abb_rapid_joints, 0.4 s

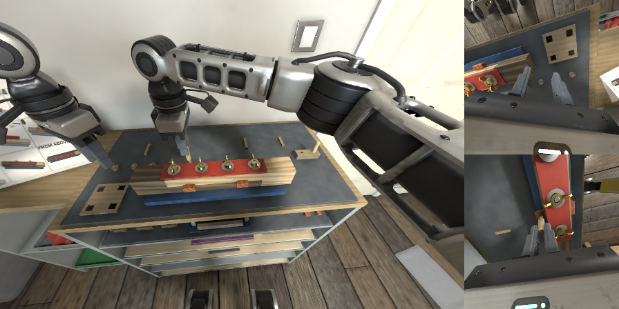R joints 94 -11 -85 66 91 -96 -18, 424 126 140, 0 0 -100, -100 -9 0, 11. L joints 113 72 -101 119 102 -96 -157, 362 301 166, 0 0 -100, 41 91 0, 40. Torso joints 405. Base. Head 0 45. Camera 121 0 421, 71 0 -71, 0 -100 0
T_ROB_R: MoveAbsJ [93.7,-10.6,-84.6,65.7,91.3,-96.0,-18.3], vmax, fine, tool0;
T_ROB_R: g_MoveTo 11.4;
T_ROB_L: MoveAbsJ [113.2,71.7,-100.9,119.3,101.8,-96.1,-156.8], vmax, fine, tool0;
T_ROB_L: g_MoveTo 39.8;
Set_torso [405.3];
Set_base [0.0,0.0,0.0];
Set_head [-0.1,45.0];

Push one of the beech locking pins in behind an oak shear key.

T_ROB_R: MoveAbsJ [92.7,-10.1,-85.2,66.8,90.6,-95.2,-17.8], vmax, fine, tool0;
T_ROB_R: g_MoveTo 0.0;
